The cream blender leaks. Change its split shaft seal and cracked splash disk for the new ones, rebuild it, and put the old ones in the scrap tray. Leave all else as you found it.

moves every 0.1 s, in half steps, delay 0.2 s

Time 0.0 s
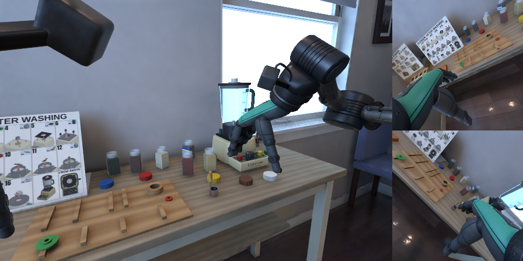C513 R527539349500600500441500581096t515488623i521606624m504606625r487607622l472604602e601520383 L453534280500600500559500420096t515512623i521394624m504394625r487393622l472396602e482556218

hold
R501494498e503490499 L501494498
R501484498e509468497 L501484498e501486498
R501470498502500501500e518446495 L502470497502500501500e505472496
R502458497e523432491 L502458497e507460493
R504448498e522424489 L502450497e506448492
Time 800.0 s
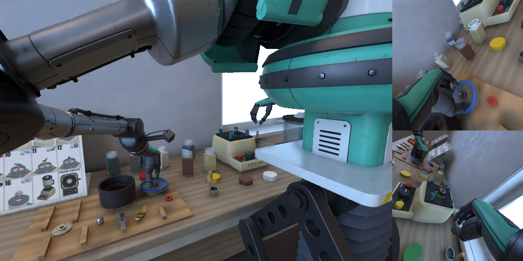C513 R573546486474596502404474506010t515535624i521559625m504560625r488560622l473562609e633452429 L460573392500600500487500401036t515487626i514417627m506456574r490460566l479461560e449499289

hold
hold
hold
L500502500t500499500i500501500
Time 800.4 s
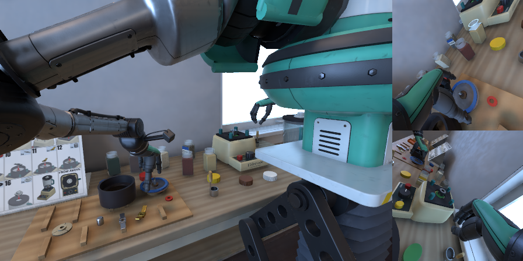C513 R573546486474596502404474506010t515535624i521559625m504560625r488560622l473562609e633452429 L460573392500600500487500401072t515512623i515395624m506456574r490460566l479461560e449499289

L500504500t500494502i500506502
L500506500t500489501i500511501
L502508501t500486500i500515498
L501508503t500489497i500511495
L499508502t500491493i500510488
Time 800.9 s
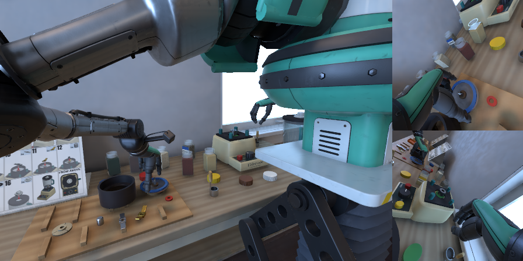C513 R573546486474596502404474506010t515535624i521559625m504560625r488560622l473562609e633452429 L460574392500600500487500401057t515503625i515405626m506456574r490460566l479461560e449500289

L497508501t501489486i501511485
L498510499t501490485i501511488
L500508500t501489490i501509495
L500508500t499499498i499499500
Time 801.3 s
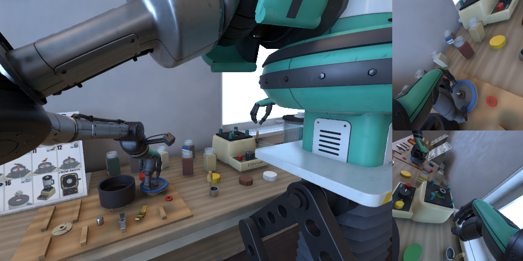C513 R573546486474596502404474506010t515535624i521559625m504560625r488560622l473562609e633452429 L460576392500600500487500401031t516486611i516424609m506456574r490460566l479461560e449502289

L500506500t500495498i501504499m500500499r500500498l500500499
L500506500t500496499i500503500m500500501r500501500l500499500
Lt501498499m500500501r500500501
Li500501500r500500501
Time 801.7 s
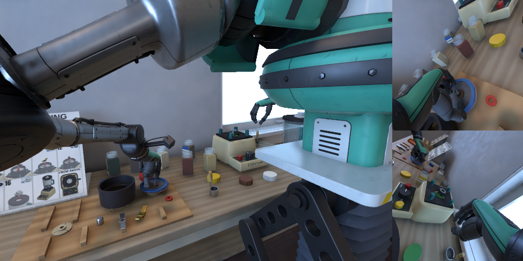C513 R573546486474596502404474506010t515535624i521559625m504560625r488560622l473562609e633452429 L460578392500600500487500401024t516481607i517428608m506456574r490460565l479461559e450503289

Lt501496499i501505498m500500498r500499498l500500499
Lt500498500i500500499m500500499r500500499l500501500
Li500498500r500500501
Lm500500501r500500501
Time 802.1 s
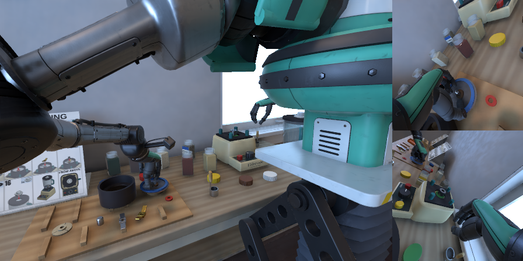C513 R573546486474596502404474506010t515535624i521559625m504560625r488560622l473562609e633452429 L460578392500600500487500401018t517477606i517432607m506456573r490459565l479460559e450503289

hold
L500500500
L500502500
L500504500
L500504500
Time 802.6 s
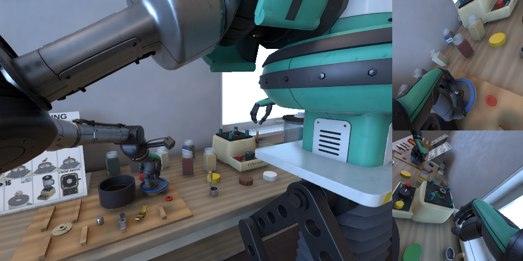C513 R573546486474596502404474506010t515535624i521559625m504560625r488560622l473562609e633452429 L460578392500600500487500401020t517477607i517429607m506456574r490460566l479461560e450503289

L500504500
L498504499
hold
L500502500
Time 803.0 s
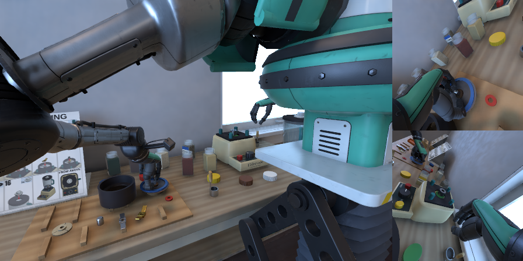C513 R573546486474596502404474506010t515535624i521559625m504560625r488560622l473562609e633452429 L460579392500600500487500401020t517477607i517429607m506456574r490460566l479461560e450504289

L502502501
hold
L501502498
L501502498
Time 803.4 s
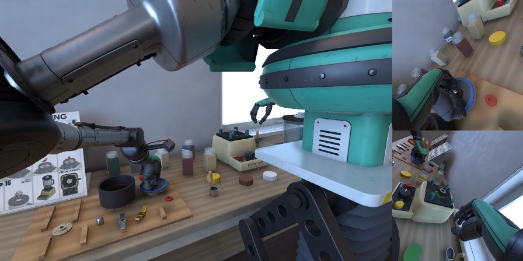C513 R573546486474596502404474506010t515535624i521559625m504560625r488560622l473562609e633452429 L460580393500600500487500401020t517477607i517429607m506456574r490460566l479461560e451504290

L501504498
hold
L500502500
L500500500
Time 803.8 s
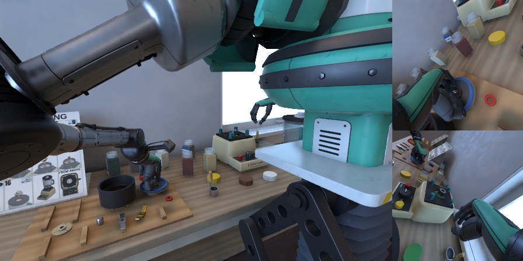C513 R573546486474596502404474506010t515535624i521559625m504560625r488560622l473562609e633452429 L460580392500600500487500401020t517477607i517429607m506456574r490460566l479461560e451504289

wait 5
Lt501495500i500504501
hold
Li501505500
Lt500498500i501505500
Li501505500
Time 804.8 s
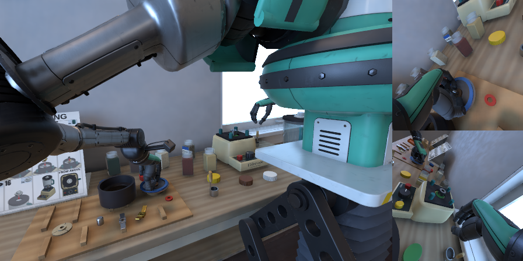C513 R573546486474596502404474506010t515535624i521559625m504560625r488560622l473562609e633452429 L460580392500600500487500401013t517473607i517433608m506456574r490460566l479461560e451504290

Lt500498500i500505500
Lt500497500i500505500
Lt500499500i500501500
Lt500499498i500502498m500500499r500500499l500500499
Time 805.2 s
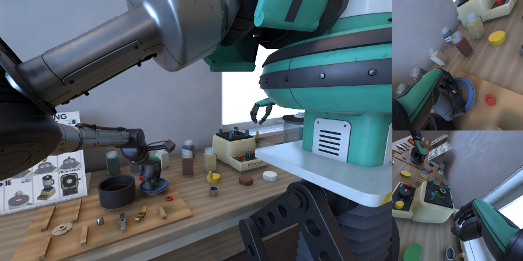C513 R573546486474596502404474506010t515535624i521559625m504560625r488560622l473562609e633452429 L460580392500600500487500401009t517471607i518438608m506456574r490460566l479461560e451504290

L500502500t501497498i501504497m500500497r500500497l501500497
Lt500497498
L500502500t500497499i501505498m500500497r500500497l501500497
Lm500500497r500500497
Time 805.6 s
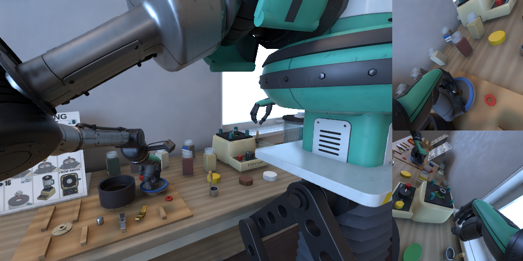C513 R573546486474596502404474506010t515535624i521559625m504560625r488560622l473562609e633452429 L460580392500600500487500401008t518470606i518438608m507456572r490460563l479461557e451504290

Lm500500497r500500497l500500498
Lm500500497r500500497l500499498
hold
L500500500m500500497r500499498l500499499
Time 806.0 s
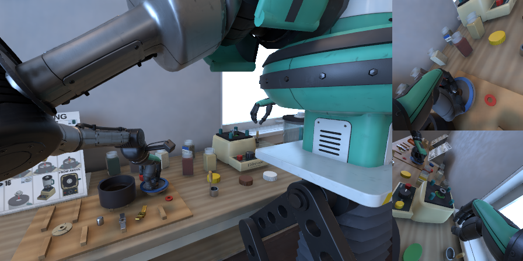C513 R573546486474596502404474506010t515535624i521559625m504560625r488560622l473562609e633452429 L460580392500600500487500401008t518470606i518438608m507456567r490460560l479461554e451504290

hold
L500502500
Lt499498499m500499499r499499499l500499499
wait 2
L500500500
L498498499
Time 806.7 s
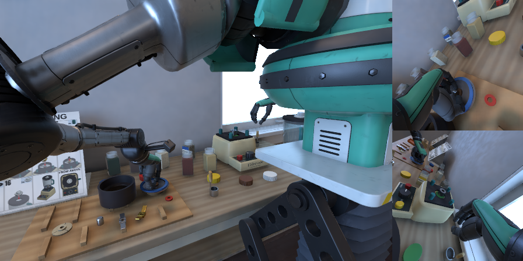C513 R573546486474596502404474506010t515535624i521559625m504560625r488560622l473562609e633452429 L460580392500600500487500401008t518470606i518438608m507455564r490458558l478459552e451504290

hold
L500496500
L500492500
L501490498
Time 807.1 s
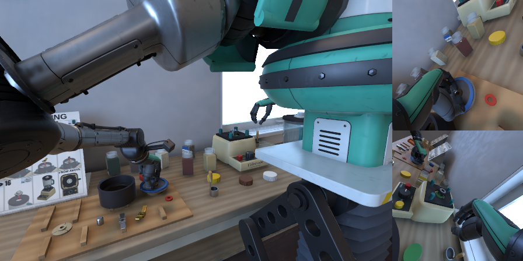C513 R573546486474596502404474506010t515535624i521559625m504560625r488560622l473562609e633452429 L460580392500600500487500401008t518470607i518438608m507455564r490458558l478459552e450504289

L500492500
L500494500
hold
L500498500
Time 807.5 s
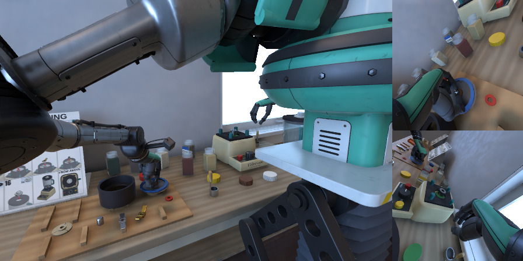C513 R573546486474596502404474506010t515535624i521559625m504560625r488560622l473562609e633452429 L460578392500600500487500401008t518470607i518438608m507455564r490458558l478459552e450503289

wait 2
L500498500
L500494500
L500492500
L500492500
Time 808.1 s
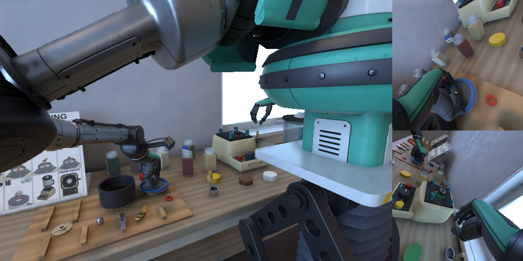C513 R573546486474596502404474506010t515535624i521559625m504560625r488560622l473562609e633452429 L460578392500600500487500401008t518470607i518438608m507455564r490458558l478459552e450503289

L500492500
L500490500
L502488501
L502486501
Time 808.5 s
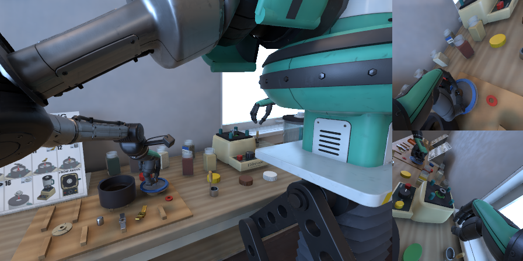C513 R573546486474596502404474506010t515535624i521559625m504560625r488560622l473562609e633452429 L460576392500600500487500401008t518470607i518438608m507455564r490458558l478459552e449501289

L500486500
L501488498
L501490498
L502490501
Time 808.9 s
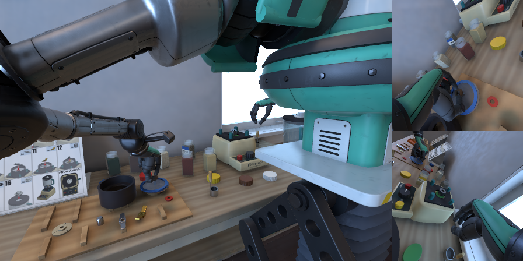C513 R573546486474596502404474506010t515535624i521559625m504560625r488560622l473562609e633452429 L460574392500600500487500401008t518470607i518438608m507455564r490458558l478459552e449500289

L500490500
L500492500
L498494499
L498494499
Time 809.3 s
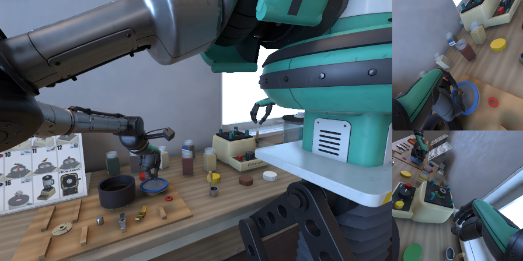C513 R573546486474596502404474506010t515535624i521559625m504560625r488560622l473562609e633452429 L460572392500600500487500401008t518470607i518438608m507455564r490458558l478459552e448498289

hold
hold
hold
L504500501
L509500501
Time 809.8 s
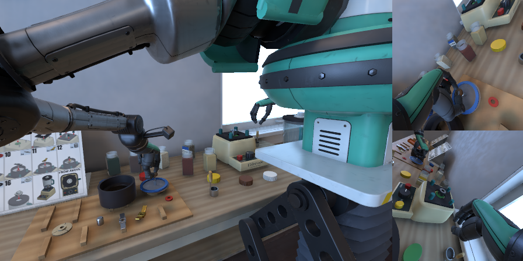C513 R573546486474596502404474506010t515535624i521559625m504560625r488560622l473562609e633452429 L460571392500600500487500401008t518470607i518438608m507455564r490458558l478459552e448498289

L516500501
L523500501
L532500503
L537502503
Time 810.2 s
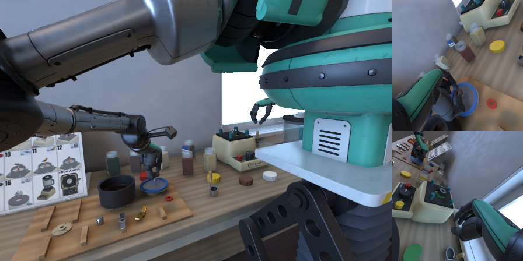C513 R573546486474596502404474506010t515535624i521559625m504560625r488560622l473562609e633452429 L463571393500600500487500401008t518470607i518438608m507455564r490458558l478459552e449500289

L537500503
L538500502
L538500502
L539500503
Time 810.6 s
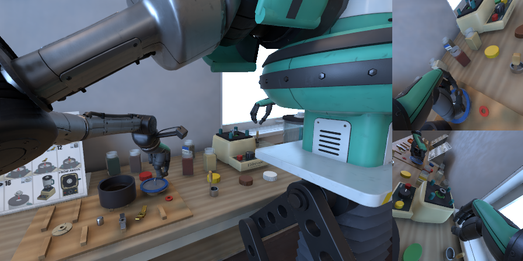C513 R573546486474596502404474506010t515535624i521559625m504560625r488560622l473562609e633452429 L470571393500600500487500401008t518470607i518438608m507455564r490458558l478459552e451504289

L539502503
L539504500
L539508500
L535512502
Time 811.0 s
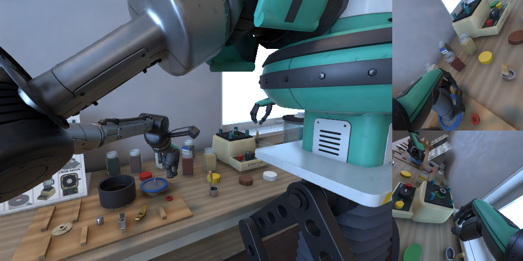C513 R573546486474596502404474506010t515535624i521559625m504560625r488560622l473562609e633452429 L478572394500600500487500401008t518470607i518438608m507455564r490458558l478459552e454510289

L532520503
L528526502
L523530501
L519530501
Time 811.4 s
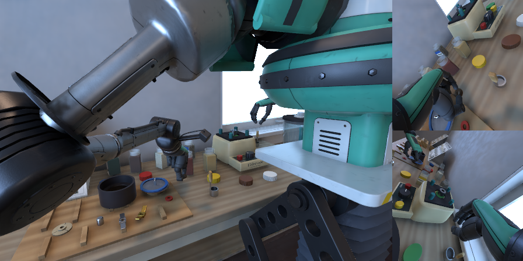C513 R573546486474596502404474506010t515535624i521559625m504560625r488560622l473562609e633452429 L485576394500600500487500401008t518470607i518438608m507455564r490458558l478459552e458515290

L516530501
L513526502
L509520501
L504512501
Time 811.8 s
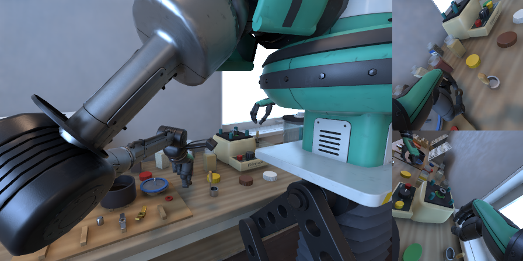C513 R573546486474596502404474506010t515535624i521559625m504560625r488560622l473562609e633452429 L488582395500600500487500401008t518470607i518438608m507455564r490458558l478459552e462520291

hold
L500502500
hold
hold
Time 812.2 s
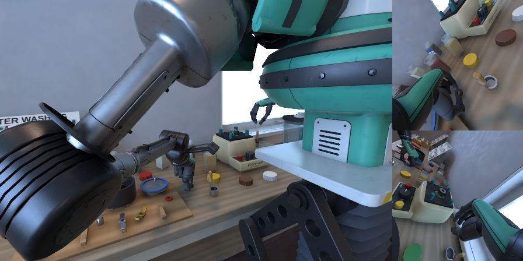C513 R573546486474596502404474506010t515535624i521559625m504560625r488560622l473562609e633452429 L489584395500600500487500401008t518470607i518438608m507455564r490458558l478459552e463520291

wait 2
L500502500
L500506500
L500506500
L500506500
L500504500
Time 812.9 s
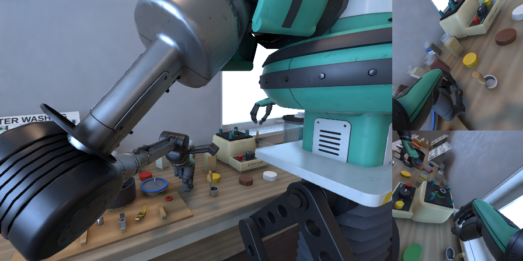C513 R573546486474596502404474506010t515535624i521559625m504560625r488560622l473562609e633452429 L489585395500600500487500401008t518470607i518438608m507455564r490458558l478459552e463521291

L500504500
L500502500
L501502498
L500502500
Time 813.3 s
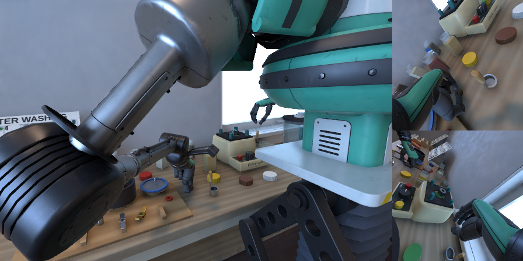C513 R573546486474596502404474506010t515535624i521559625m504560625r488560622l473562609e633452429 L489585395500600500487500401008t518470607i518438608m507455564r490458558l478459552e463521291

L500502500
L500502500
L501504498
L501504498
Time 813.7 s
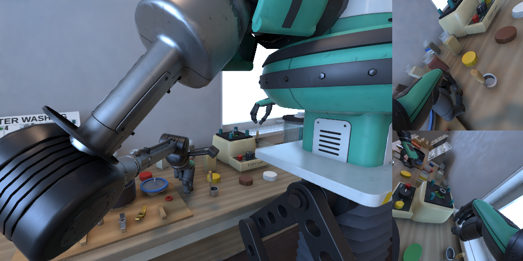C513 R573546486474596502404474506010t515535624i521559625m504560625r488560622l473562609e633452429 L489586395500600500487500401008t518470607i518438608m507455564r490458558l478459552e463521291

L500504500
hold
L500504500
hold
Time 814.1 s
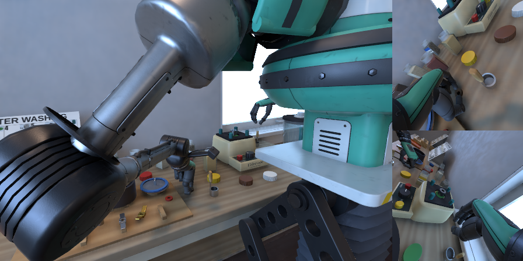C513 R573546486474596502404474506010t515535624i521559625m504560625r488560622l473562609e633452429 L489587395500600500487500401008t518470607i518438608m507455564r490458558l478459552e464522291

L500500500
hold
hold
hold
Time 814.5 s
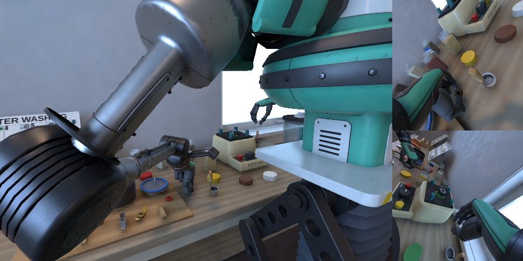C513 R573546486474596502404474506010t515535624i521559625m504560625r488560622l473562609e633452429 L489587395500600500487500401008t518470607i518438608m507455564r490458558l478459552e464522291

hold
hold
Lt498498498
L498500499t499499499i500503499
Lt501500500i500499500
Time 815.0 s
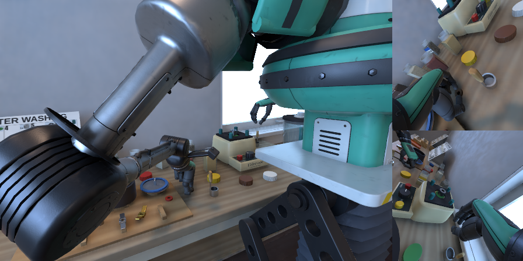C513 R573546486474596502404474506010t515535624i521559625m504560625r488560622l473562609e633452429 L489587395500600500487500401008t518470607i518438608m507455564r490458558l478459552e464522291

Lt500501500
Lt500502500i500498500
Lt500503500i500497500
Lt499506500i499493500m500501503r500500502l500500502
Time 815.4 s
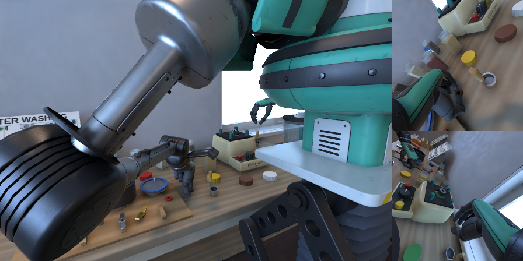C513 R573546486474596502404474506010t515535624i521559625m504560625r488560622l473562609e633452429 L489587395500600500487500401010t518471607i518436608m507455564r490458558l478459552e464521291

Lt499506500i499493499m500500506r500501504l500500503
Lt499504500m500500506l500500503
Lt500501500m500500506l501502503
Lr500500502l501502503
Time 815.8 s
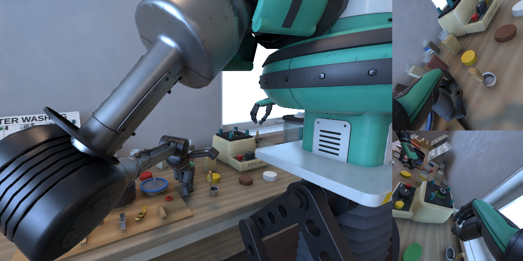C513 R573546486474596502404474506010t515535624i521559625m504560625r488560622l473562609e633452429 L489587395500600500487500401020t517477607i517429607m507456570r490459561l478459555e464521291

Lr500500502l501501503
Lm500500501r500500502l500500502
L500496500r500500502
L500494500r500500502l500500501
hold
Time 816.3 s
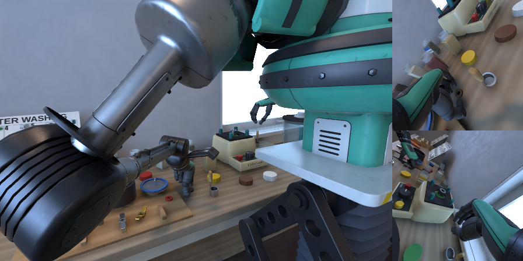C513 R573546486474596502404474506010t515535624i521559625m504560625r488560622l473562609e633452429 L489587395500600500487500401020t517477607i517429607m507456574r490459564l479461559e464521291

hold
L501498498
L501494498
L498486499
L495476497
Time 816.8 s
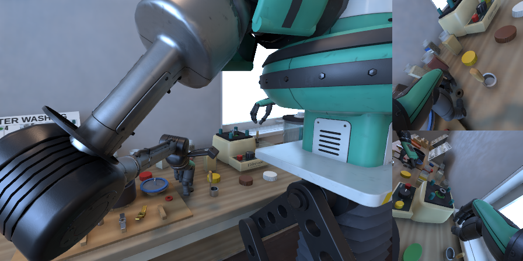C513 R573546486474596502404474506010t515535624i521559625m504560625r488560622l473562609e633452429 L489586394500600500487500401020t517477607i517429607m507456574r490459566l479461560e463521291

L492470494500502500500
L490474490500514500500
L488482489500526500500
L490490490500534500500
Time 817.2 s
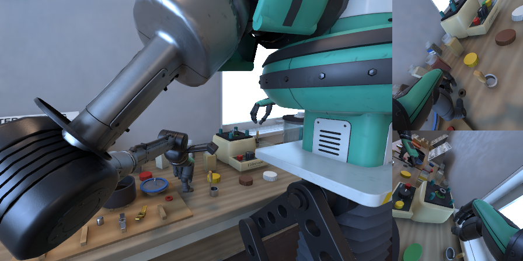C513 R573546486474596502404474506010t515535624i521559625m504560625r488560622l473562609e633452429 L488581394500600500486500401020t517477607i517429607m507456574r490459566l479461560e460517290

L490494490500536500500
L488494489498536499500
L486494488498536499500
L485496487500536500500
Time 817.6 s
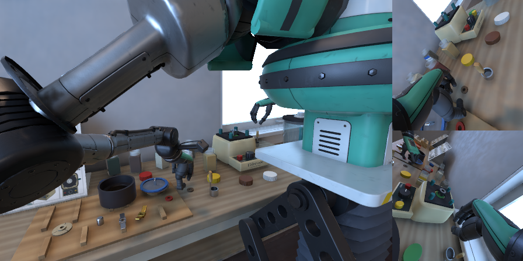C513 R573546486474596502404474506010t515535624i521559625m504560625r488560622l473562609e633452429 L485579391500600500460500408020t517477607i517429607m507456574r490459566l479461560e451507293

L485496487500536500500
L483496486500536500500
L486498485498538499500
L486498485498538499500
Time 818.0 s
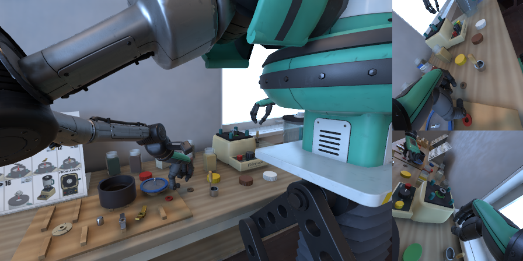C513 R573546486474596502404474506010t515535624i521559625m504560625r488560622l473562609e633452429 L482579389499600500441499419020t517477607i517429607m507456574r490459566l479461560e446501295

L488496489501538498500
L488498489501536498500
L488500489500536500500
L486502485500536500500
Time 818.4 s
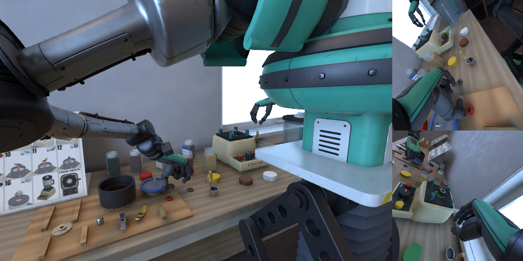C513 R573546486474596502404474506010t515535624i521559625m504560625r488560622l473562609e633452429 L479578386500600500420500440020t517477607i517429607m507456574r490459566l479461560e445500297

L481504482500536500500
L479512481498534499500
L479516481498530499500
L484516484500520500500
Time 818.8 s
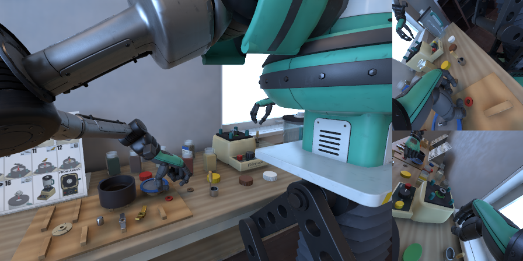C513 R573546486474596502404474506010t515535624i521559625m504560625r488560622l473562609e633452429 L476579383500600500409500459020t517477607i517429607m507456574r490459566l479461560e446502299

L490508490499512502500
L496504495499506502500
hold
hold
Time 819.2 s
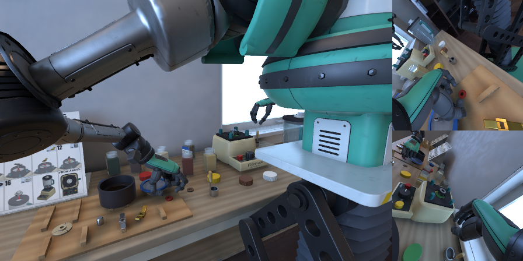C513 R573546486474596502404474506010t515535624i521559625m504560625r488560622l473562609e633452429 L473581381500600500404500471020t517477607i517429607m507456574r490459566l479461560e446503300

hold
L500502500
L500504500
L500508500
L501508498
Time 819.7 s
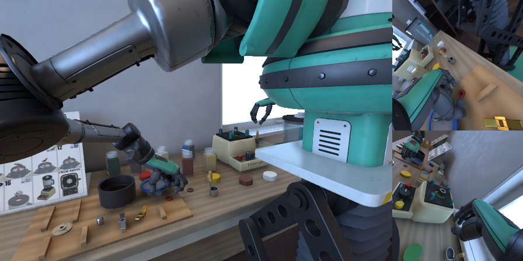C513 R573546486474596502404474506010t515535624i521559625m504560625r488560622l473562609e633452429 L473582381500600500404500472020t517477607i517429607m507456574r490459566l479461560e446504300

L501508498
L501506498
L500504500
L500502500
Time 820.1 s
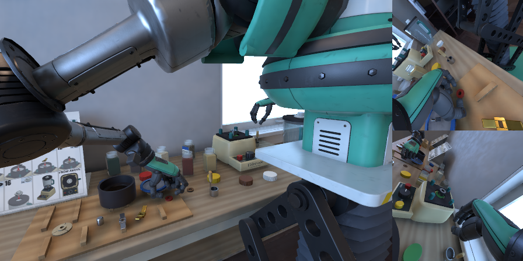C513 R573546486474596502404474506010t515535624i521559625m504560625r488560622l473562609e633452429 L473584380500600500404500472020t517477607i517429607m507456574r490459566l479461560e447505300

L500502500
L500504500
hold
L500502500
